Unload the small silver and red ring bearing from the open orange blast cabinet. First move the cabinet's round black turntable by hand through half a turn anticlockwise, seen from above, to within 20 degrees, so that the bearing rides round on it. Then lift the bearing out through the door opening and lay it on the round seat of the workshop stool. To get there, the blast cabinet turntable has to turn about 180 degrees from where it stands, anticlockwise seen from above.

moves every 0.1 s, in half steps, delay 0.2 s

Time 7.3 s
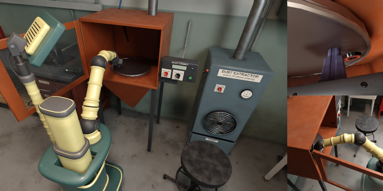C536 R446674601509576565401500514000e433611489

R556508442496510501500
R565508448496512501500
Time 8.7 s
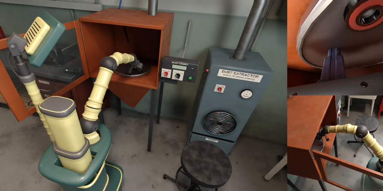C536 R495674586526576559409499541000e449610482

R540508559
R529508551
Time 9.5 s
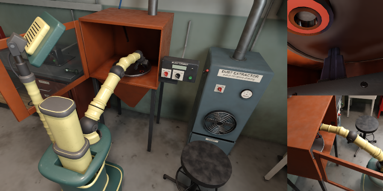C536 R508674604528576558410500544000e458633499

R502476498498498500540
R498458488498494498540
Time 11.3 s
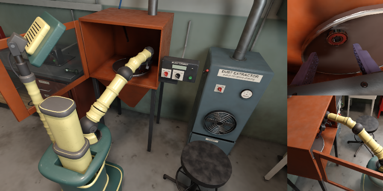C536 R502664581483585550406501466066e473627484

hold
hold
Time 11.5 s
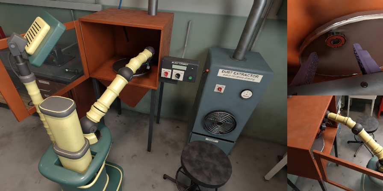C536 R502664579480586547408500460066e474628485

hold
hold
hold
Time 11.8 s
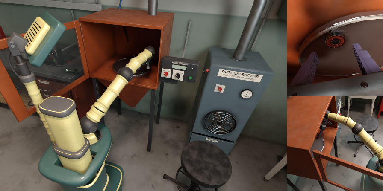C536 R502664579480586547408500461066e474628485

R495508507
R493518514
R488528521
R488532523
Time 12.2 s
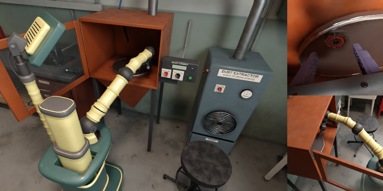C536 R501665579480586547408500461066e474629485

R489528518
R494520511
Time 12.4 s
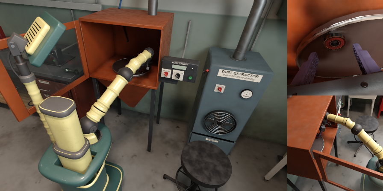C536 R500668582480586547408500461066e474630487

R497516505
R498514502
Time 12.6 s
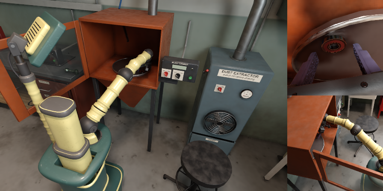C536 R499671584480586547408500461066e473631488

R500508500
hold
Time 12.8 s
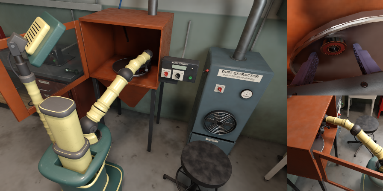C536 R499673584480586547408500461066e473632488

hold
R500500500500500500460
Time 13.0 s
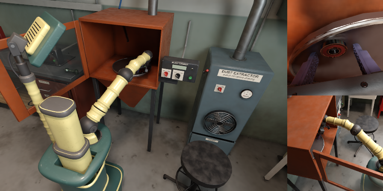C536 R499674585480586547408500461066e473632488

R500500500500500500460
R500500500500500500460
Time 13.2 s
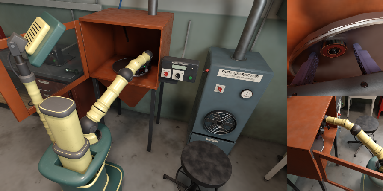C536 R499674585479586547408500461066e473632488

R500500500500500500490
R500494500500500500490
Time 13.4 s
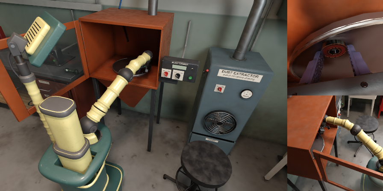C536 R499674584479586547408500461045e474632488

R498482500500500500490
R495466493
R490456480
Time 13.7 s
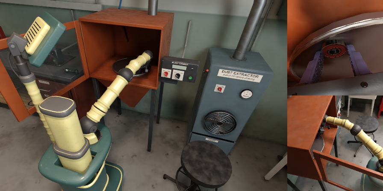C536 R499674585479586547408500461045e473632488

R485454466
R479464455
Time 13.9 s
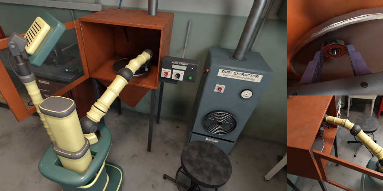C536 R498671584480586547408500461045e473631488

R479476457
R483484467
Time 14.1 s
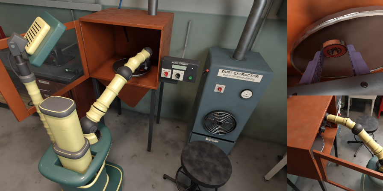C536 R497666581480586548408500461045e472626484

R490492482
hold
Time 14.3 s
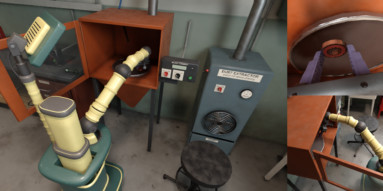C536 R494663576480586548408500461045e470619478

hold
hold
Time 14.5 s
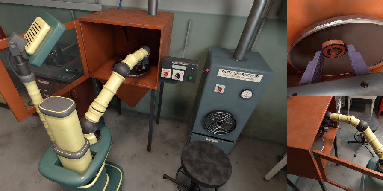C536 R493662573480586548408500461045e469616476

hold
hold
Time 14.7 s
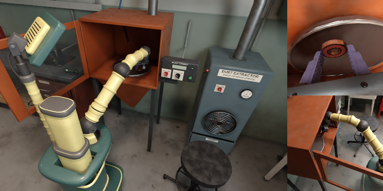C536 R493662573479586547408500461045e469616476

R500498500
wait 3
R495496485500504500500
R489490467500508500500
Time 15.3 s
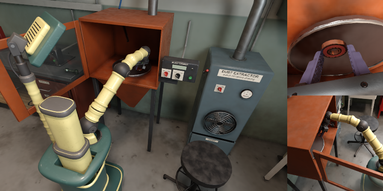C536 R493662573479586547408500461045e469616476

R484484442500516500500e475442434
R483486422500522500500
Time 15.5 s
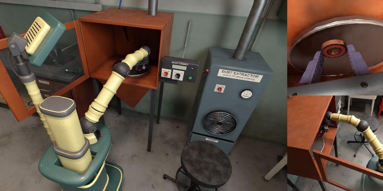C536 R493662572480586548408500462045e469615474

R489492402500526500500
R497500394500528500500
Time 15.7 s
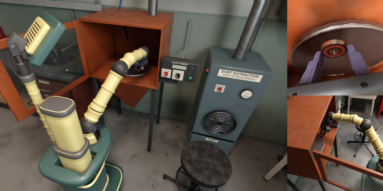C536 R491660567483586549406500467045e466609468

R514510393498528500500
R524520395498528500500
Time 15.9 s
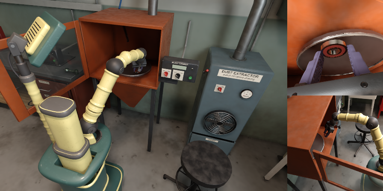C536 R490659556488585551403500477045e460600457

R535530399498528500500
R544534404498528500500
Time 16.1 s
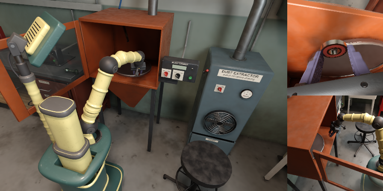C536 R491660544494585552401500488045e454595449

R552538410498528500500
R556544413500528500500
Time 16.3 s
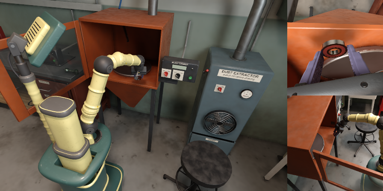C536 R494664533499585552400500499045e450592443

R561546417500528500500
R564546420498528500500
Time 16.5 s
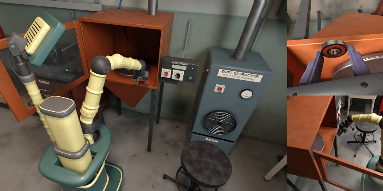C536 R500668523505586552400500509045e448591439

R566548424498530500500
R569550425500530498500
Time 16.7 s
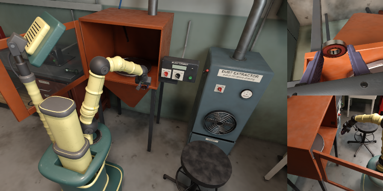C536 R507673514510585551402500520045e448590436

R569552427500528498500
R572552429500528500500
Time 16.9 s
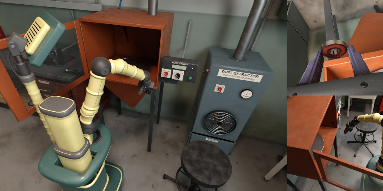C536 R514678506515586549405500531045e450591435

R574552430500530500500
R572552433500530500500
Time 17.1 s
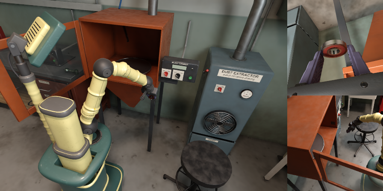C536 R521684498521586547409500541045e454592434

R572550433500530500500
R574550432498528500500
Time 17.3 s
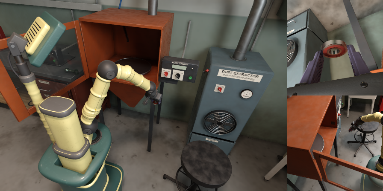C536 R530690490526585545414500551045e459594432

R575552434498528498500
R575552434500530498500
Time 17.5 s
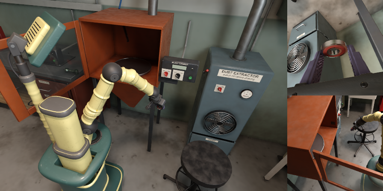C536 R538696483531586542420499560045e465596431

R577550434500530500500
R577550434500528500500
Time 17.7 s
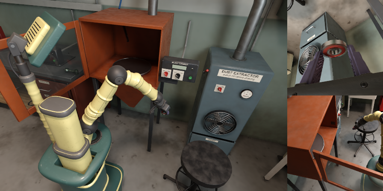C536 R546701475535586537427500568045e471600430

R577550434500528498500
R576548432500530498500
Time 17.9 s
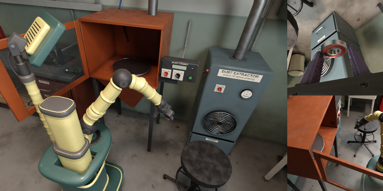C536 R554707468539586533435500576045e477604429

R577546434500530500500
R575546434500528500500
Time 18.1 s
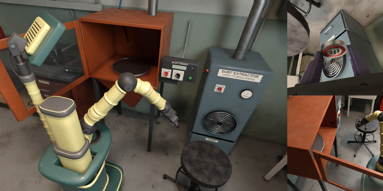C536 R563713461542586529444500583045e483609428

R577546434500528498500
R576546432500530498500
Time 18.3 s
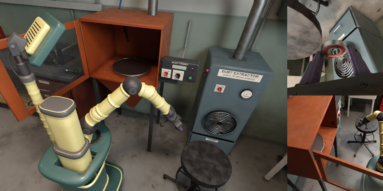C536 R571718453545586524454500589045e489614428

R576544432500530500500
R576542432500528500500
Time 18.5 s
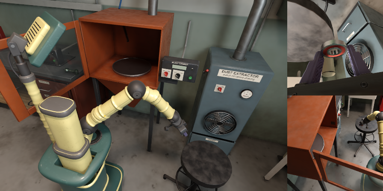C536 R578722448547586520461500592045e495620428

R576540430500528498500
R574540430500528498500
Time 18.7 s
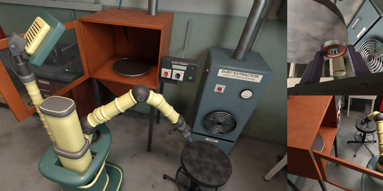C536 R586727440549586515472500596045e500627430

R566534434500526498500
R558528442500524498500
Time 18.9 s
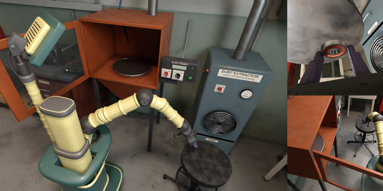C536 R597733430551586508485500599045e505635431

R542518457500518500500
R526512475500510500500
